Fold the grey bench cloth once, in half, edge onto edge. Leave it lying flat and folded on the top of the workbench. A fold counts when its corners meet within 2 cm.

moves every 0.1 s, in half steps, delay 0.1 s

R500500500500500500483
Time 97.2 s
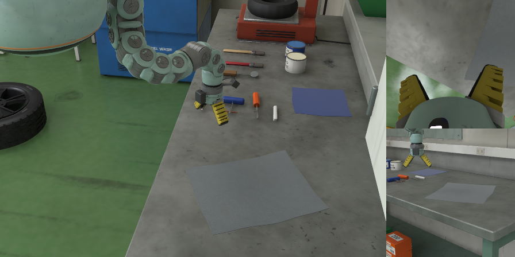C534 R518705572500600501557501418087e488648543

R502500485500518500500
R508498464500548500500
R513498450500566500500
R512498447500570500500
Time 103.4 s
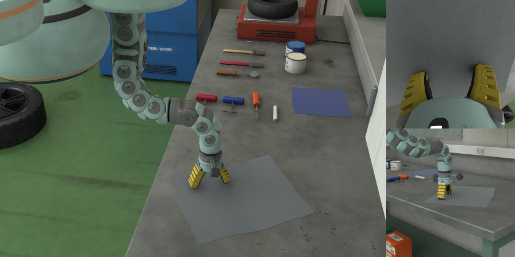C534 R515737524501600500404501472072e475674529

R447508468
R447508468
R447508470
R447506468501500502497
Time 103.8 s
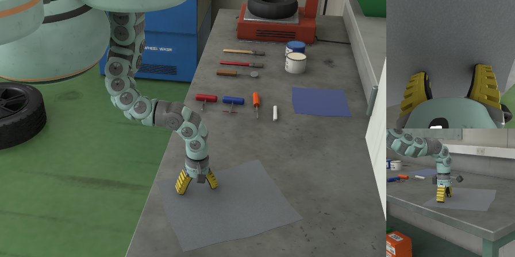C534 R505737517501600500404501472072e466673526

R447506468
R449506467
R449506469
R449506469
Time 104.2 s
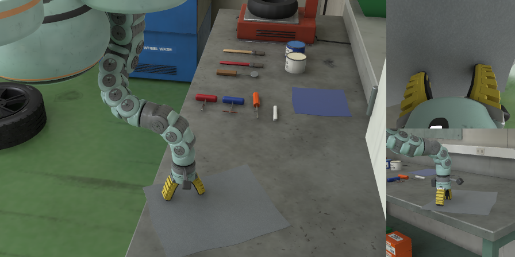C534 R495737511501600500404501472072e458671523

R449506469
R452506470
R466506483
hold
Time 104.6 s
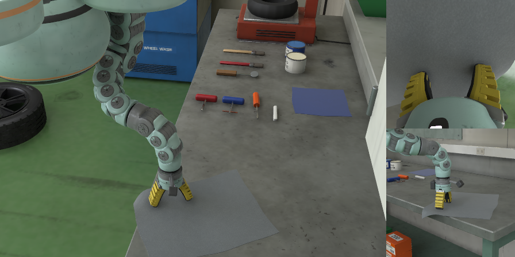C534 R486737504501600500404501472072e452668521

hold
R494506500
hold
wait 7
R492484500501494502503
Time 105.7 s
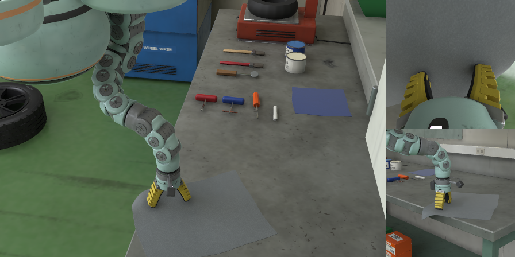C534 R485737504501600500404501472072e451668521

R485460498501490498500
R471450492508492483500
R452454485514498469500e421470515
R436466479515500460500e417492528
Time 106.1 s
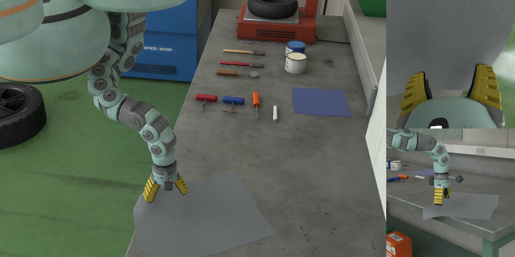C534 R482730503506600502406506467076e445663520

R434480480516500456500e430516533
R438496481516500454500e453532524
R444508479514502456500e473536506
R459522487514500461500e491538492
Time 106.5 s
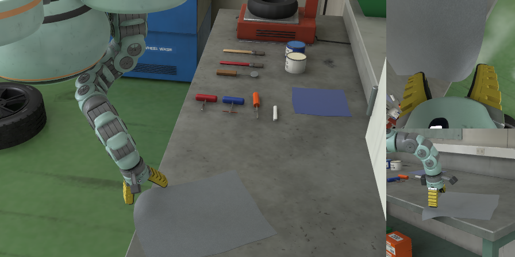C534 R468725498536592513413539470076e430665526

R472530489511500466500e506538479
R486534496508500477500
R496538499
R501538502
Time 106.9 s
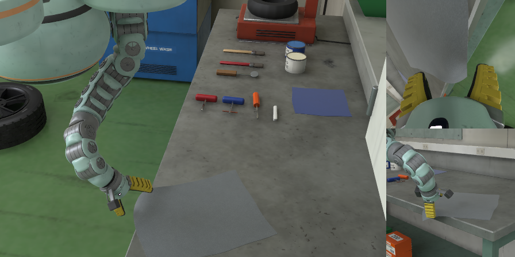C534 R462731495559578520426562475076e431672522

R500532500
R499522498
hold
hold
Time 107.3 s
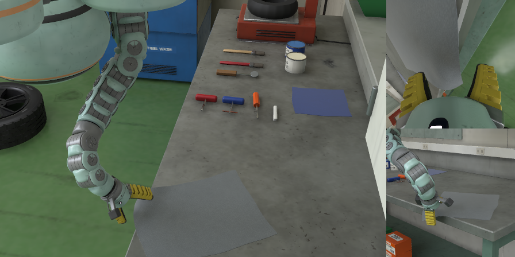C534 R462738496559578521426562475076e434674519

hold
hold
R498498501500500500474
R496494499500500500460
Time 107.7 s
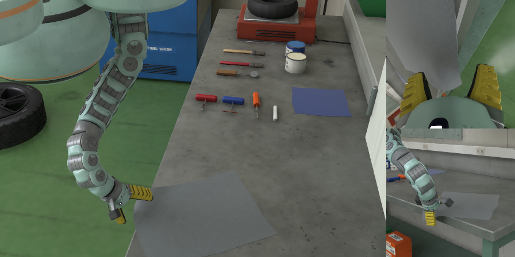C534 R462738496558579521426562475076e434674519

R498496499500500500460
R502500499500500500460
hold
R500500500500500500460
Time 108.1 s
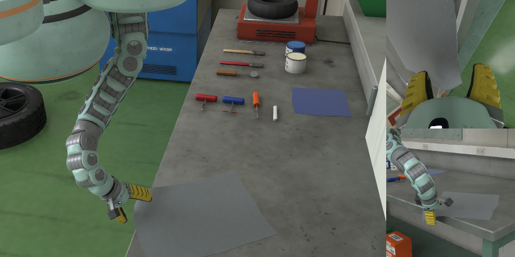C534 R461737496558579521425562475066e433674519

R500500500500500500460
R500500500500500500460
R500500500500500500460
R499500498500500500463
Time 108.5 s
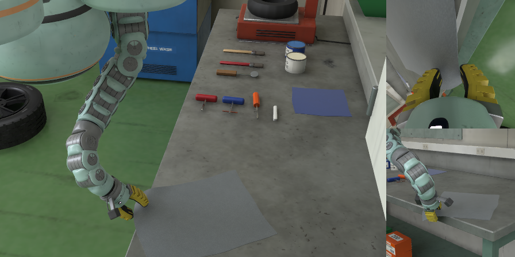C534 R461737496558579521425562475033e434674520

hold
hold
hold
hold
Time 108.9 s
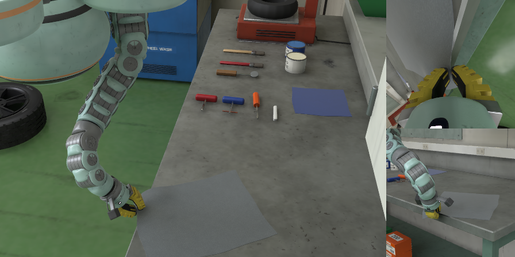C534 R461737495558579521426562475005e434674519

hold
hold
hold
R502478501497500505500
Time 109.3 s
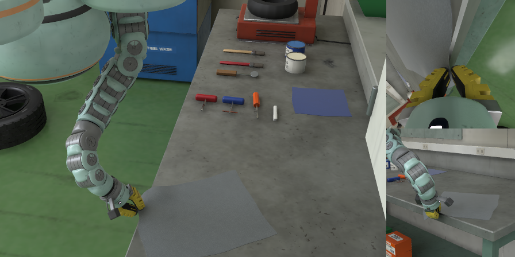C534 R461737495558578521426562475003e434674519

R505452503495500512500
R510442505496500514500
R517440508496500514500
R526436509496500514500
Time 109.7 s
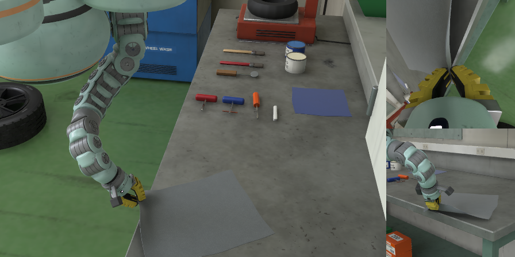C534 R463727496552584518421555473001e430671524

R536436515496500516500
R546434516496500516500
R540448515498500513500
R519476509
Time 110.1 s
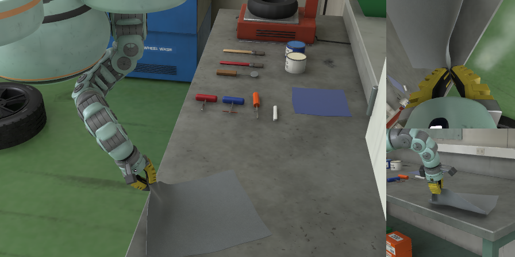C534 R471713499541590514415544470001e429664527

hold
hold
hold
hold
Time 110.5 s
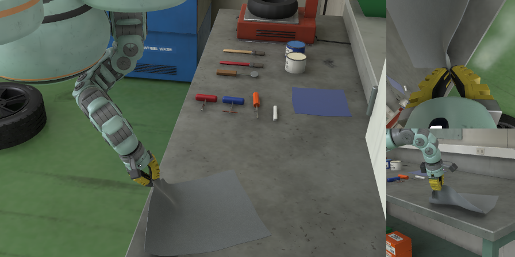C534 R472711499540591514414542471001e430662527

hold
hold
hold
hold
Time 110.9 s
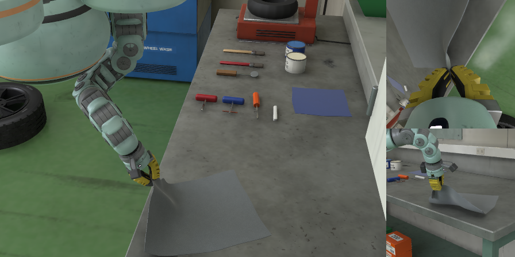C534 R472711499540591514414542471001e430662527

hold
hold
hold
hold
